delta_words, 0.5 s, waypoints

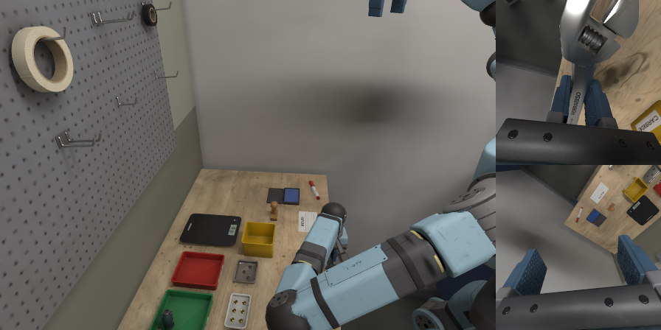R 388 109 1010, 0 100 0, -81 0 -59, 94. L 237 821 772, 0 100 0, -100 0 4, 21. Camera 892, -2 51 86, 100 4 0

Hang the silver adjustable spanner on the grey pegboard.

R up 3 L left 19 up 91 away 10 tipaway 3 ccw 4 close 21
